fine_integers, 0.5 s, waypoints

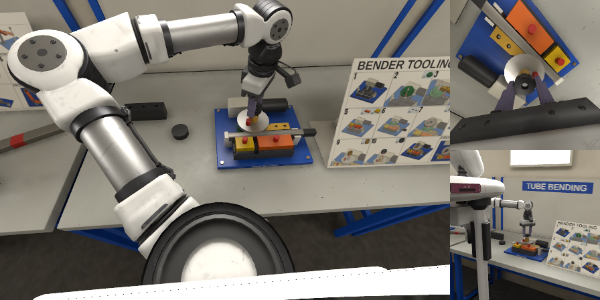R 644 -119 124, -1 1 -100, -83 55 1, 39. Base. Head -4 56. Camera 240 -5 514, 56 -4 -83, -7 -100 0
64397,-11925,12434,14887,-27639,-144,3948,0,0,0,-692,9785

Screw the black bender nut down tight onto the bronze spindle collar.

64445,-11860,12510,11177,-29352,-145,2624,-43,-6,-1,-696,9781
